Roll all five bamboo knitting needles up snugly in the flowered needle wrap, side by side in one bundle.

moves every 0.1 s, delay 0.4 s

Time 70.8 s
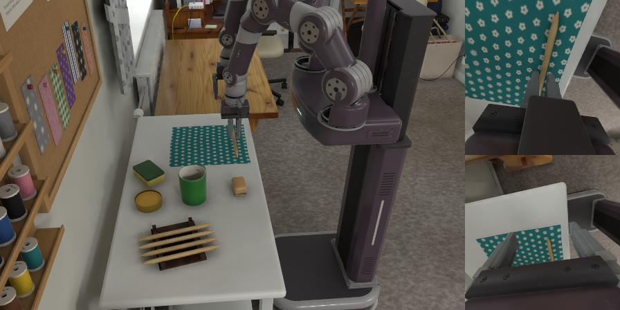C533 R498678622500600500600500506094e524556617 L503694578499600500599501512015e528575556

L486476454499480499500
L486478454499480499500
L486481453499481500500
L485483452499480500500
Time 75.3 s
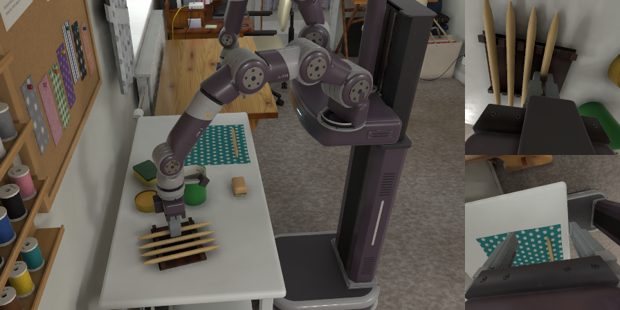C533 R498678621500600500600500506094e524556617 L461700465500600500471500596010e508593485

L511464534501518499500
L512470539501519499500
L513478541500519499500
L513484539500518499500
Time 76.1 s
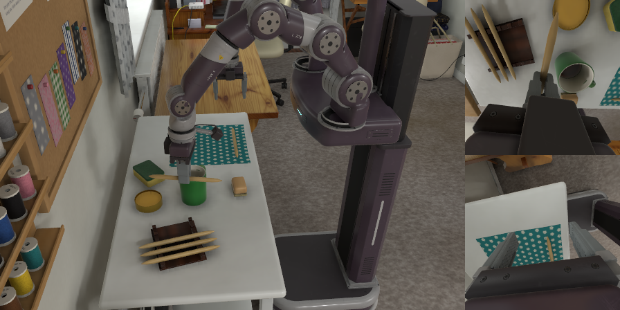C533 R498678621500600500600500506094e524556617 L469672489499600499514501599010e518567500

L515500548501518499500
L514501548500519499500
L514503547501519500500
L515506547501519500500
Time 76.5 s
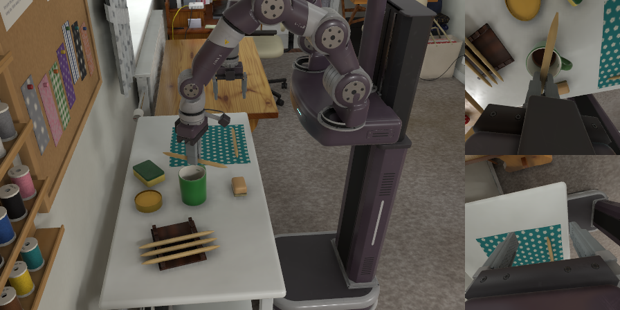C533 R498678621500600500600500506094e524556617 L474670507499600500540501592010e522561509

L514509546501519500500
L514511546501518500500
L514513545501518500500
L514516544501519500500
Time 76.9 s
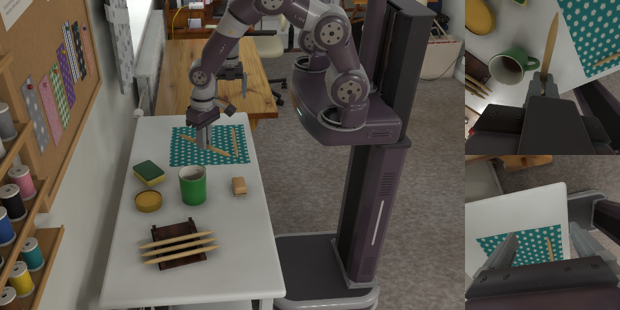C533 R498678621500600500600500506094e524556617 L480671527499600500564501577010e525559520

L513519544501519500500
L513521543501518500500
L513521543501518500500
L514521542501518500500
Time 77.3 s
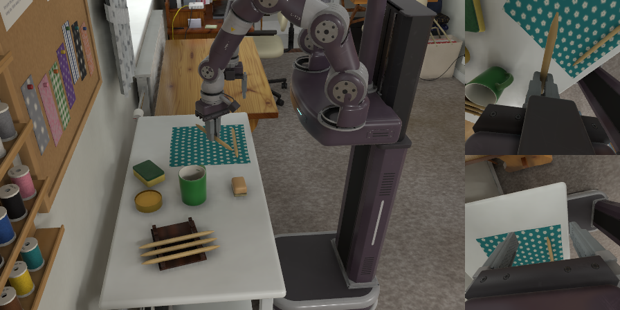C533 R498678621500600500600500506094e524556617 L487676546499600500582501557010e526561531

L514522543501519500500
L513522543501519500500
L511523535501515500500
L508526523501510500500
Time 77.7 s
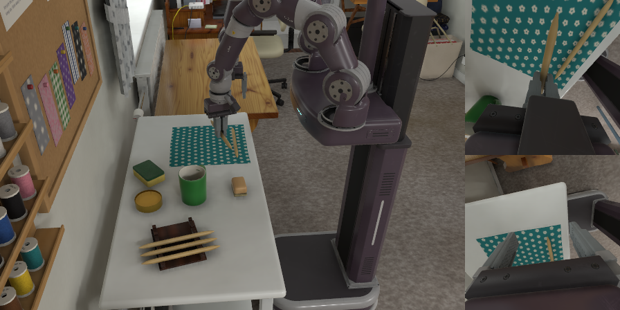C533 R498678621500600500600500506094e524556617 L492685564500600500595500533010e525568543

L504521511501506500500
L502510504
hold
hold
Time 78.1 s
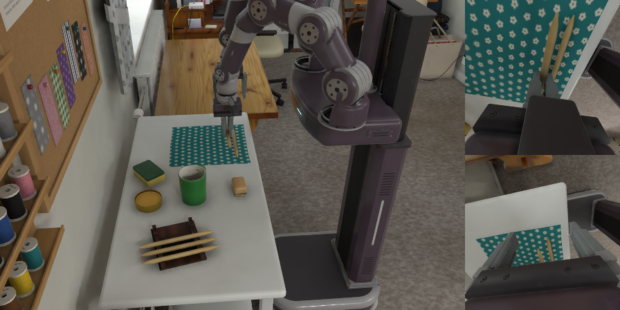C533 R498678622500600500600500506094e524556617 L497695580500600500600500509010e526577555

hold
L501500499
L501501499
L499506498
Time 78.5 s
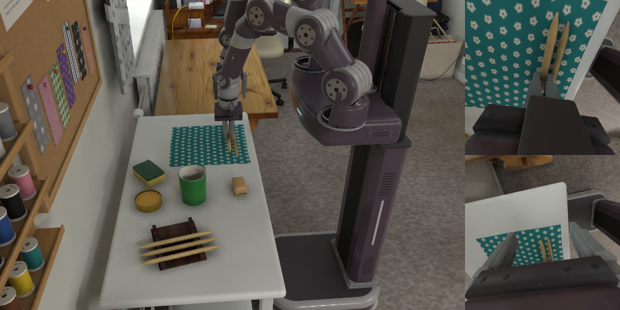C533 R498678621500600500600500506094e524556617 L498699582500600501600500506010e525581558

L498510497500499500500
L499509497
L500505499500500501510
L501502499500500501505
L501498499
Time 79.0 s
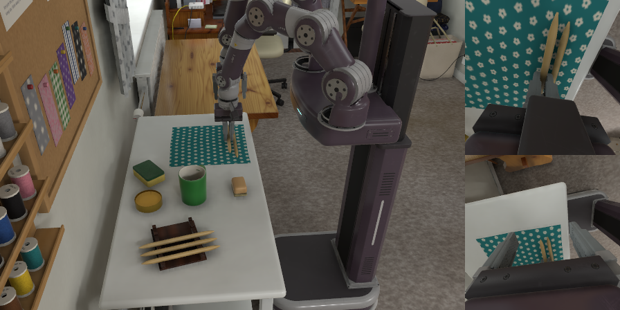C533 R498678622500600500600500506094e524556617 L498700582500600501600500506010e524582558

L500486496500499500500
L499474491500498500500
L496471478500491500500
L492474463500484500505
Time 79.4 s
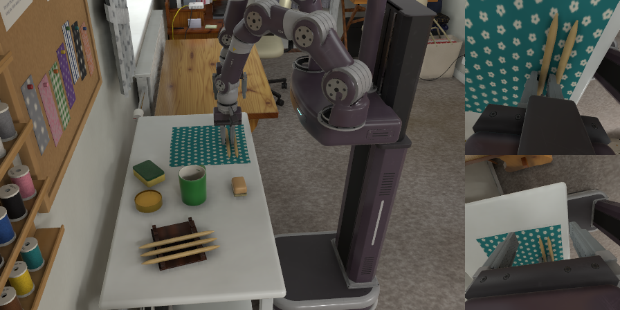C533 R498678622500600500600500506094e524556617 L497703581500600500600500506015e523585559

L490478455500481500500
L490479453499481499500
L490478453499480499500
L490478453499480500500
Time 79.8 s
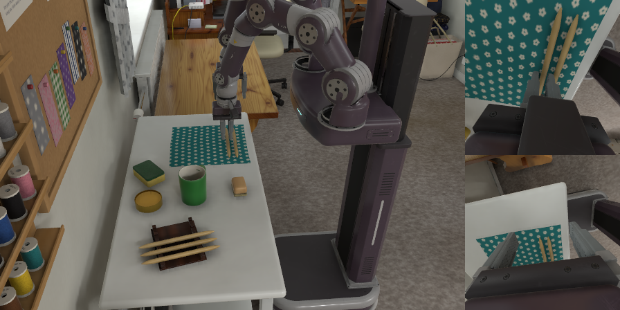C533 R498678622500600500600500506094e524556617 L496695577500600500599500513015e525577554

L490480453499481500500
L489482452499481500500
L489484451499480500500
L489485450499480500500
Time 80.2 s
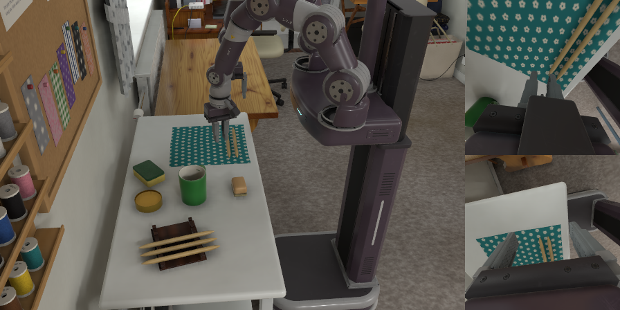C533 R498678621500600500600500506094e524556617 L491687560500600501593500536020e524568541

L489488451499480500500
L489491451499480500500
L489494449499480500500
L488496449499481500500
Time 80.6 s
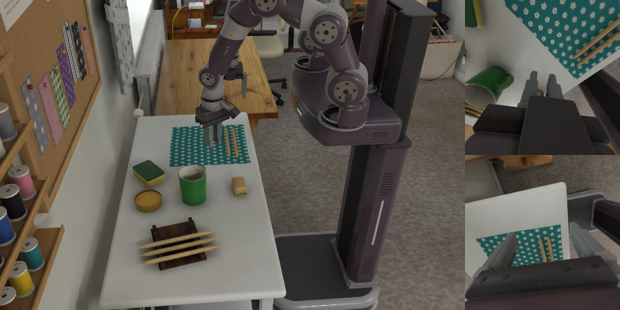C533 R498678621500600500600500506094e524556618 L485678538500600501577500564020e524563528

L488498448499480500500
L489500448499480500500
L489500450499480500500
L489501452499480500500
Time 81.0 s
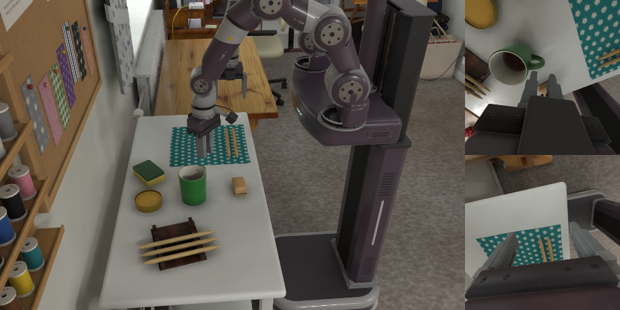C533 R498678621500600500600500506094e524556617 L480674520500600501558500582020e523561516

L490503455499480500500
L490506457499481500500
L490512456499481501500
L489517452499481501500
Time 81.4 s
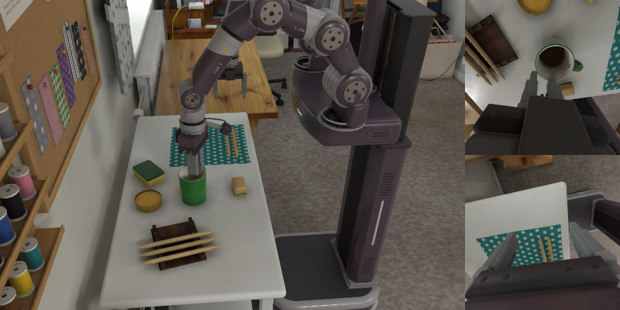C533 R498678621500600500600500506094e524556617 L475674499500600500532500595020e520564504

L489524454499481501500
L491529459499482500500
L494532469499485500500
L496528480499490501500
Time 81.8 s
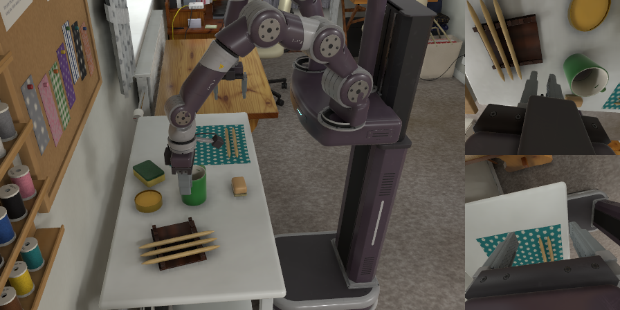C533 R498678621500600500600500506094e524556617 L469677478500600500500500600020e517571494

L498518491499495501500
L500506497
hold
hold
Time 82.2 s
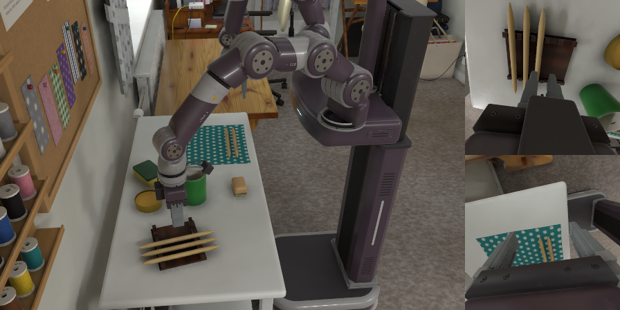C533 R498678621500600500600500506094e524556617 L464688461501600500475500597020e512585484

L500507501500500501500
L500514502
L501516501
L501514501
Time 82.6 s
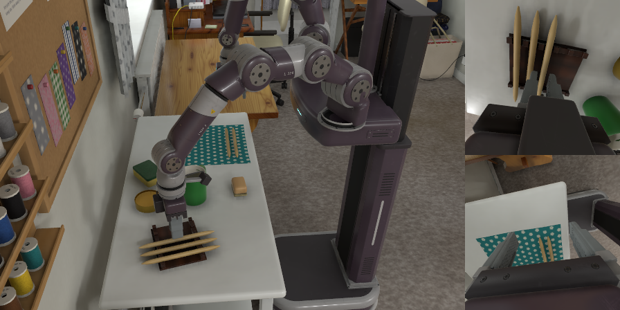C533 R498678621500600500600500506094e524556617 L464693458500600500471500596020e511590482

L501509501
L501504501
hold
hold
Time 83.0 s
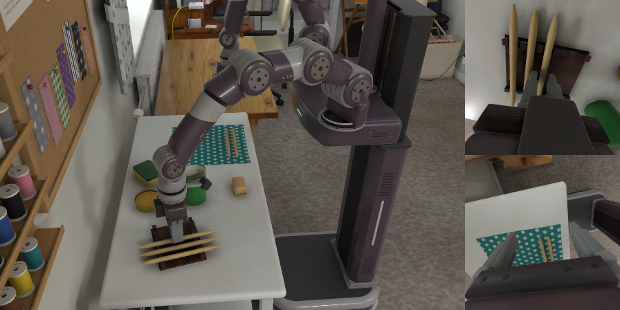C533 R498678621500600500600500506094e524556617 L463698459500600500471500596020e510593481

L501498501500500501480
hold
L501499500
hold
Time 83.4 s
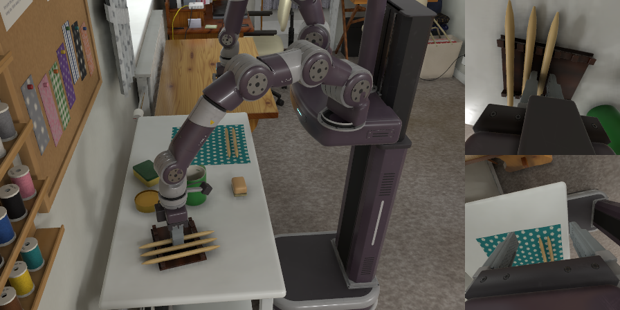C533 R498678621500600500600500506094e524556617 L463701459500600500471500596020e509595481

hold
hold
L501496501
L501485502
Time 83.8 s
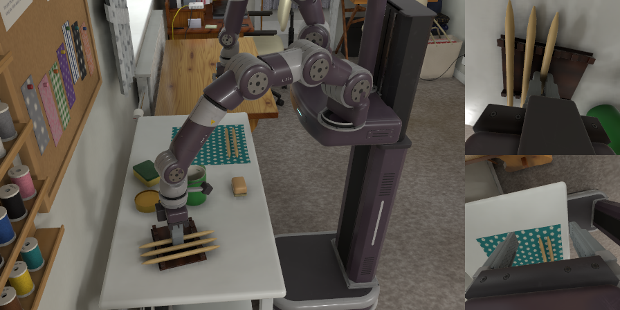C533 R498678621500600500600500506094e524556617 L464701459499600500471500596010e510595481

L502474505500501500500
L504465513500507499500
L506462521500513499500
L506460528500517499500
L507462533501518499500
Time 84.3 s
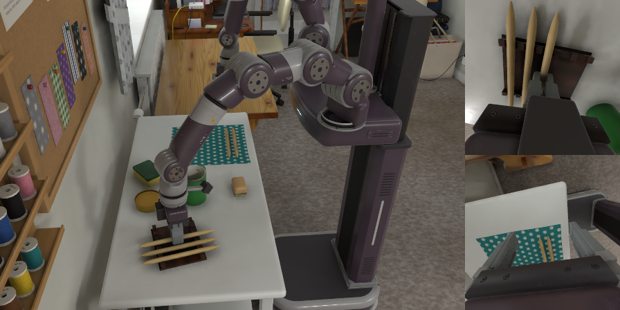C533 R498678621500600500600500506094e524556617 L464699459499600500471500596010e510593481

L508467539501519499500
L509473542501518499500
L510480543500518500500
L510487542500519500500
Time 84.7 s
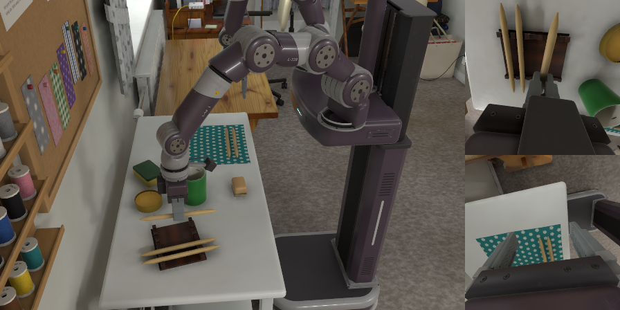C533 R498678621500600500600500506094e524556617 L465685465499600499483500599010e514579488

L509493543501519499500
L509496545501518499500
L510498548501519500500
L511499550501519500500
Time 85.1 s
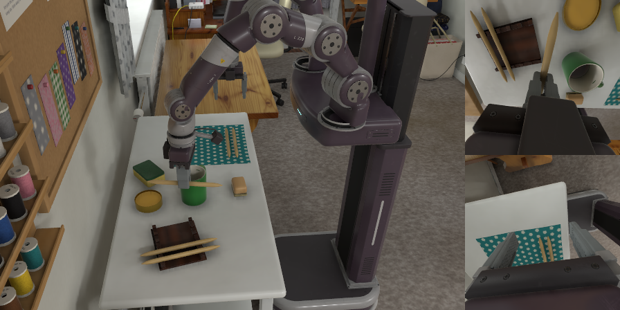C533 R498678621500600500600500506094e524556617 L468672481499600500510500599010e519567498

L511500551501519500500
L510501550501518500500
L510504550501519499500
L510507549500519499500
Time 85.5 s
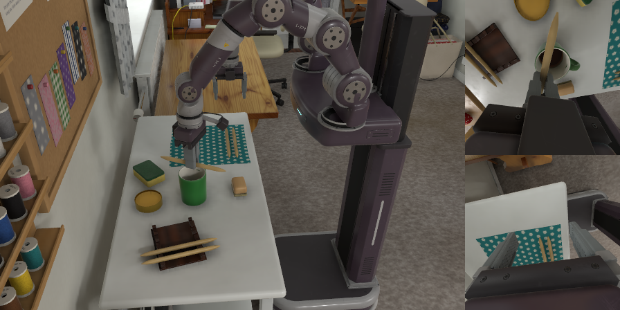C533 R498678621500600500600500506094e524556617 L473670500499600500537501593010e522562508

L511510547501518500500
L511512547501518500500
L510515547501519500500
L510518547501519500500
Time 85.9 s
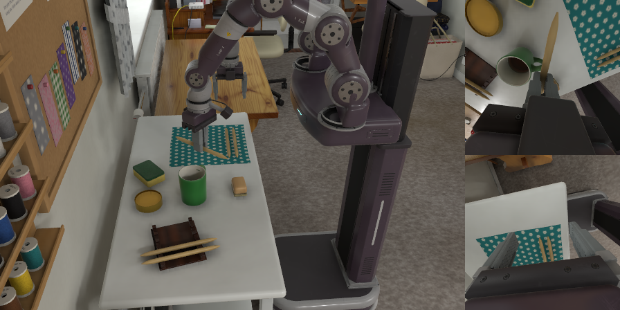C533 R498678621500600500600500506094e524556617 L477670521499600500561500579010e524560519

L510520546501519500500
L510521546501519500500
L510522545501519500500
L510522545501518501500
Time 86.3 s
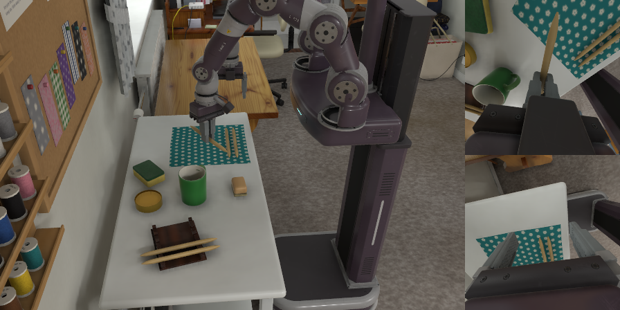C533 R498678621500600500600500506094e524556617 L482676543500600500582500557010e524563531

L510522545501518501500
L509523543501518500500
L507524531501513500500
L505525518501508500500
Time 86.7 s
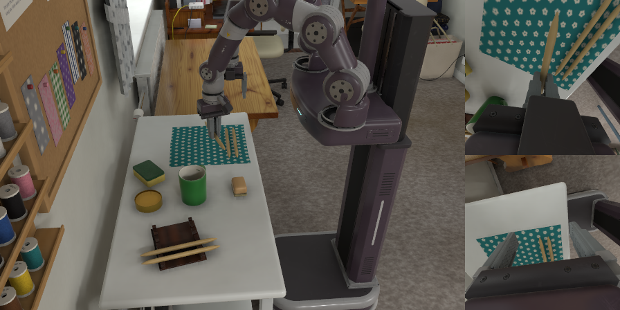C533 R498678621500600500600500506094e524556617 L486683560501600500593500536010e523570543

L502516508
hold
hold
hold
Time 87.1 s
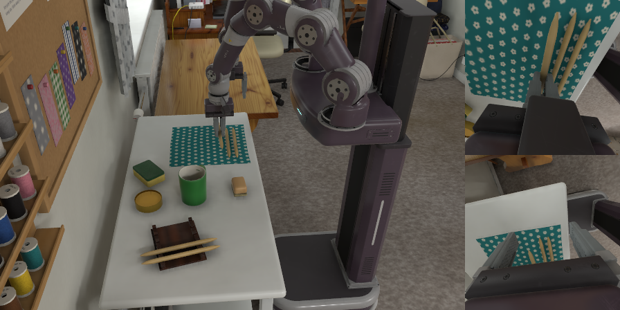C533 R498678622500600500600500506094e524556617 L491695579500600499600500509010e523580555

hold
L501500499
L501500498
hold
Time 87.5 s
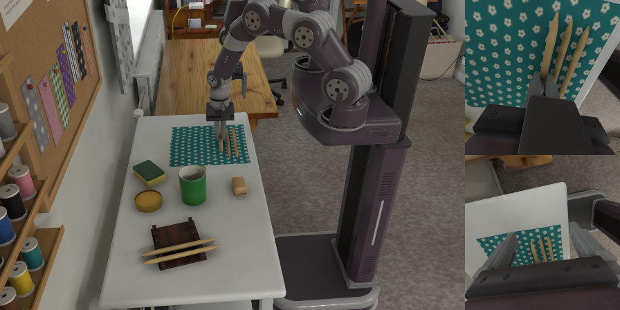C533 R498678621500600500600500506094e524556617 L491699582501600500600499506010e522584557

hold
hold
L502506499
L502511499500501501500
L504509499
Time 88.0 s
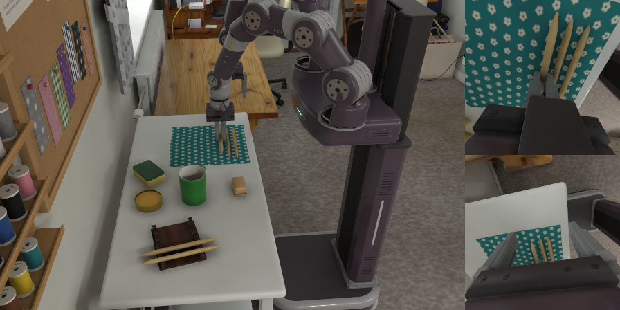C533 R498678622500600500600500506094e524556617 L491699581500600500600499506010e522584557

L507503499
L508500499
L507499500
L506499500
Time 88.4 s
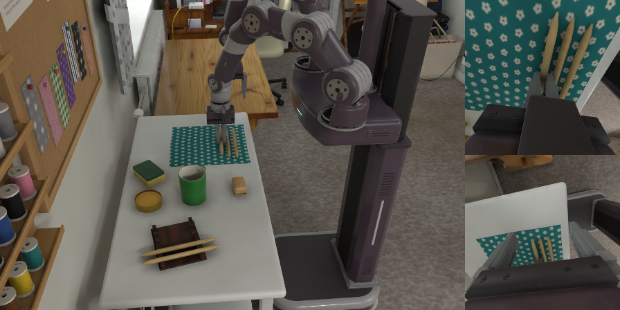C533 R498678622500600500600500506094e524556617 L491702581500600500600500505010e521586557

L505499500
L502500499
L500500499500500500510
L500500499500500500505
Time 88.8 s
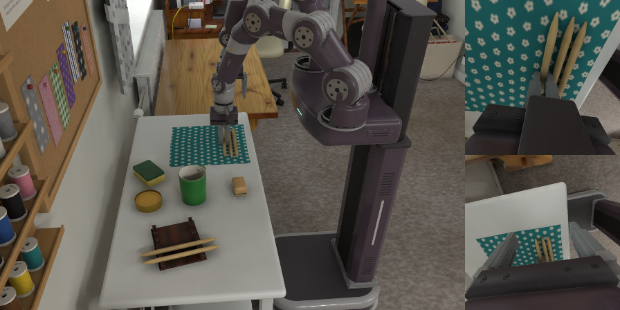C533 R498678621500600500600500506094e524556617 L494703581500600500600500505010e522585558

hold
hold
L501497499
L500486497500499500500
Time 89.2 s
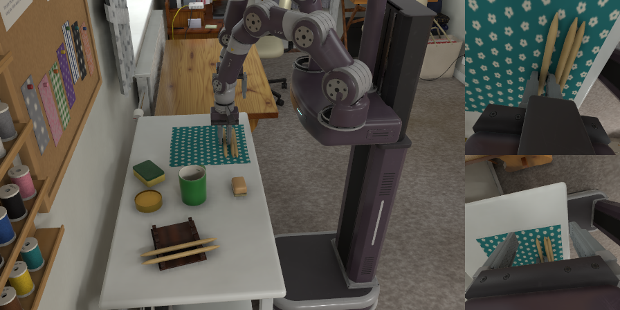C533 R498678621500600500600500506094e524556617 L494703581500600500600500505020e523585558

L499474492500497500500
L496469478500491500500
L494470463500484500505
L493471454500481500500
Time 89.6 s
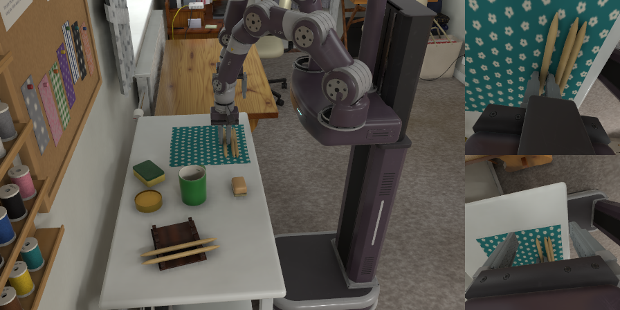C533 R498678622500600500600500506094e524556617 L494703581500600500600500505015e523585558

L492473453500481500500
L492475453500480500500
L491476451499480499500
L491479451499480499500
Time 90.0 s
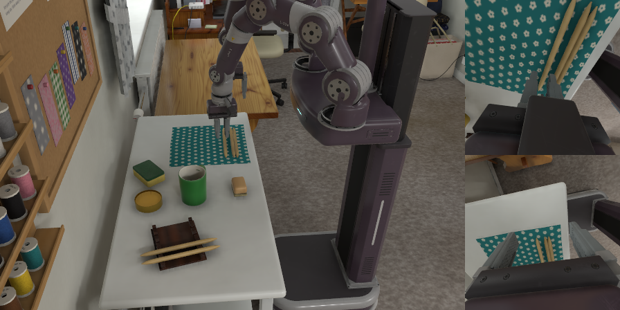C533 R498678622500600500600500506094e524556617 L492691573499600500598501518020e524575550

L491482449499480500500
L491487449499481500500
L491490448499481500500
L491493447499480500500
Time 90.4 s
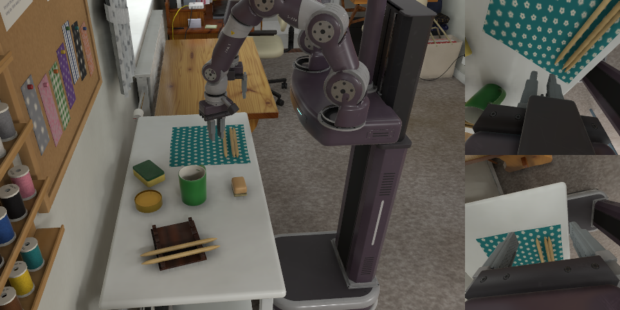C533 R498678621500600500600500506094e524556618 L488680553499600501589500545020e525565536

L490495446499480500500
L490498446499480500500
L490499445499480500500
L490499445499480500500
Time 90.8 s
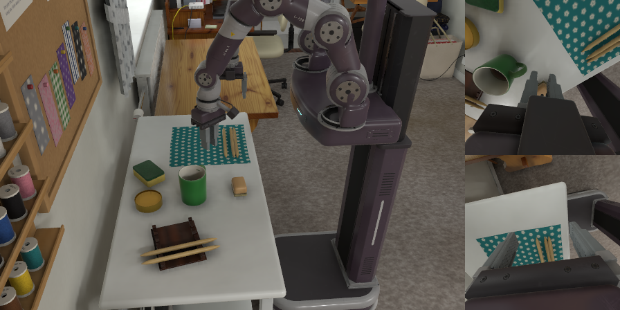C533 R498678621500600500600500506094e524556617 L483674529499600501570500572020e525561524

L491500445499480500500
L491500446499480500500
L491501448499480500500
L491503452499481500500
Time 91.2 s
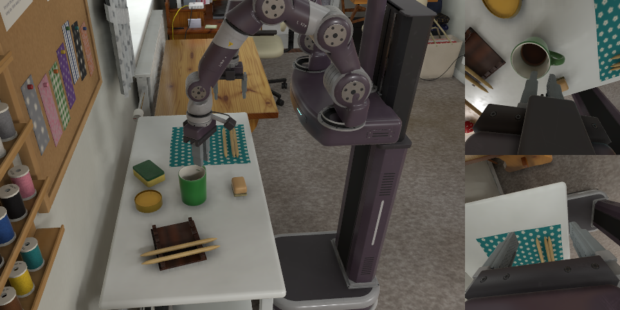C533 R498678621500600500600500506094e524556617 L478673506500600501546499589020e523562511

L491506454499481500500
L491511452499481501500
L491517451499481501500
L491524453499481500500
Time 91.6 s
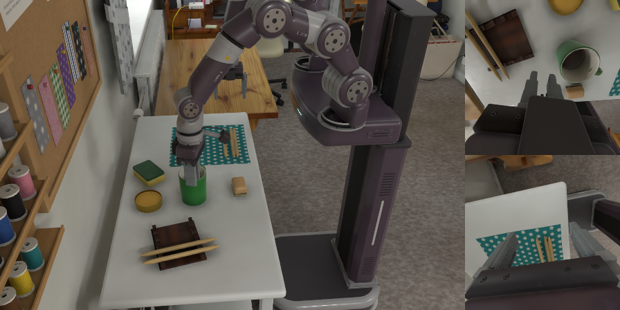C533 R498678621500600500600500506094e524556617 L473674484500600501518499598020e521566499

L492530457499481500500
L494531467499485501500
L497529478499490501500
L499518489
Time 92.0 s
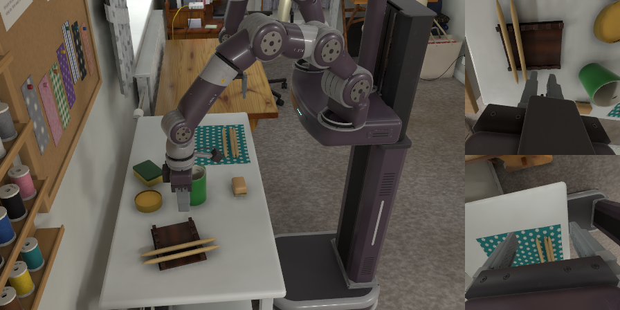C533 R498678621500600500600500506094e524556617 L468680464500600501491499600020e517575488

hold
hold
hold
hold
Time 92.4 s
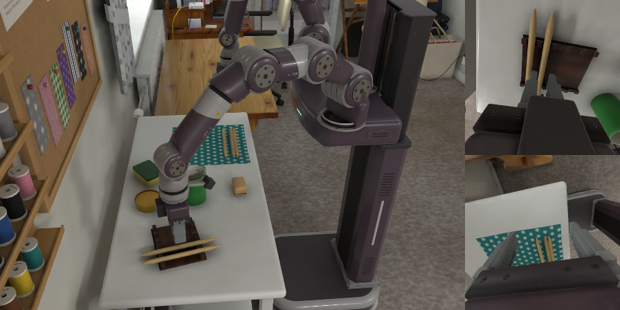C533 R498678621500600500600500506094e524556617 L466692452501600501472499596020e513589478

hold
L500499501
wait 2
L501499501
hold
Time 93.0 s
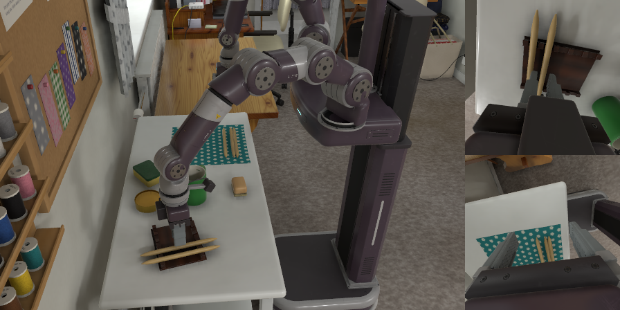C533 R498678621500600500600500506094e524556617 L466693451500600500472500596020e513591478

hold
L501507501
L500514501499499500500
L500517501
L501514501
L501509501
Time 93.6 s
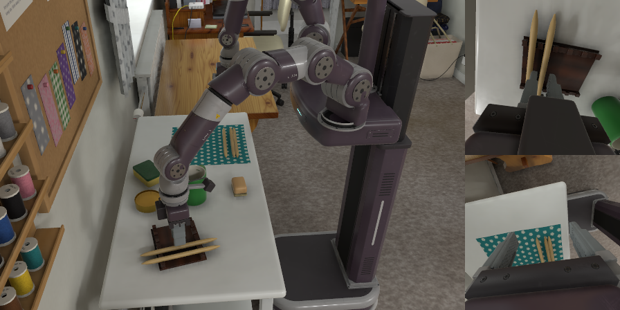C533 R498678621500600500600500506094e524556617 L466693452500600500472500596020e513591478

L501504500
hold
hold
L501499501500500500480
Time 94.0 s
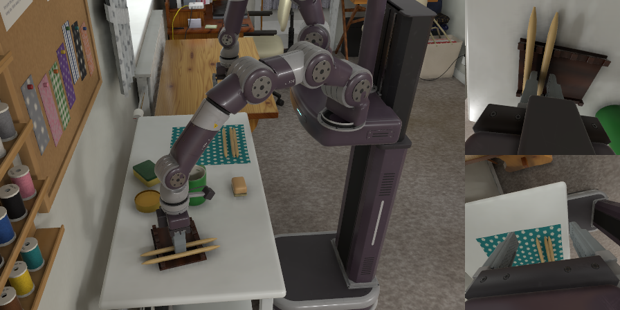C533 R498678621500600500600500506094e524556617 L466700452500600499471501596020e511596478

hold
L501498501
hold
hold
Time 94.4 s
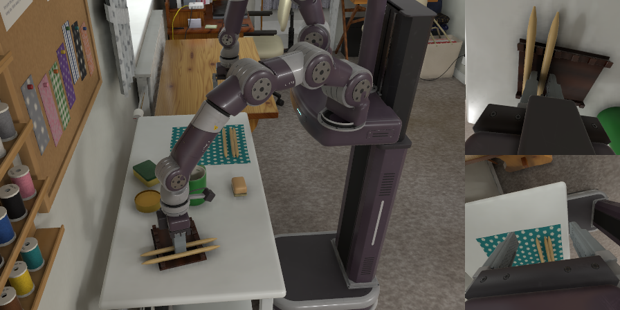C533 R498678621500600500600500506094e524556617 L466701452500600499471501596020e511597478

hold
L500497500
L501486502
L502474506500501501500
L504469519500507500500
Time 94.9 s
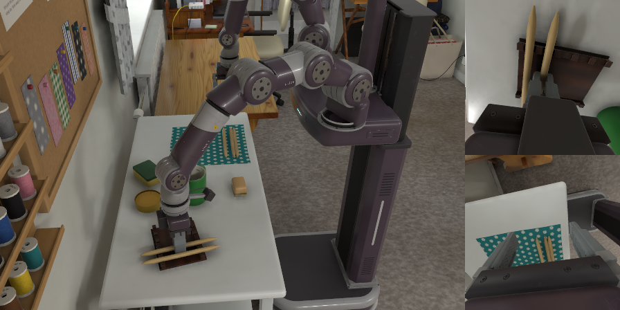C533 R498678621500600500600500506094e524556617 L466701452500600499471501596010e511596478

L506470532501513499500
L507472540501517499500
L507473543500518500500
L507474544500519499500
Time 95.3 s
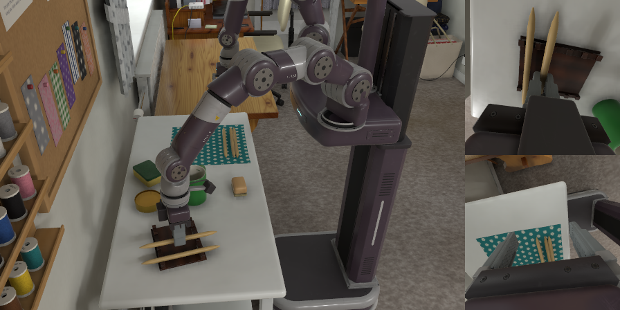C533 R498678621500600500600500506094e524556617 L466694454499600499473501596010e512591479

L508475545501519499500
L508478546501518499500
L508481547501518499500
L508484548501519499500
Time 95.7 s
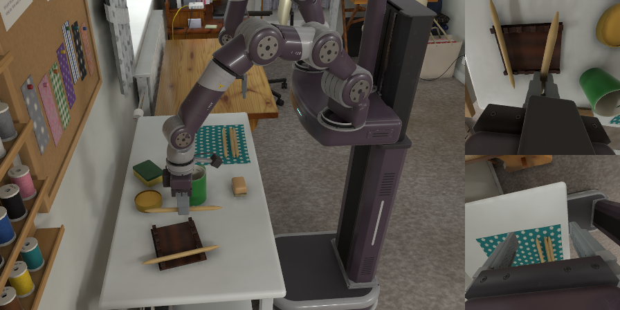C533 R498678621500600500600500506094e524556617 L469682470499600499497501600010e515577488

Re501500500 L508487548501519500500e505483525
L508490549501519500500
L508494549501518499500
L508497551501518499500
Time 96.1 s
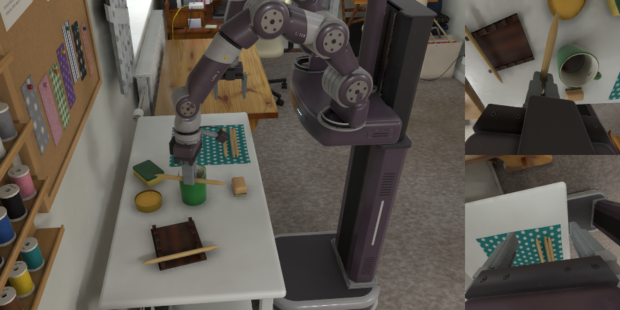C533 R498678621500600500600500506094e524556617 L472673490499600499524501597010e520567500

L509499551501519500500
L509500550501519500500
L509503550501518500500
L508506550501518500500
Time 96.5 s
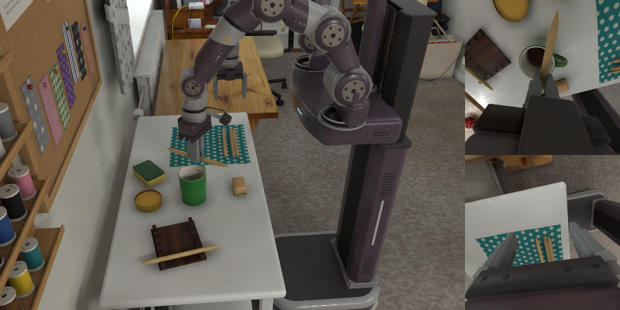C533 R498678621500600500600500506094e524556617 L476670510500600499550501587010e523561511

L508509549501519500500
L508512548501519500500
L508515547501518500500
L508519546501518500500
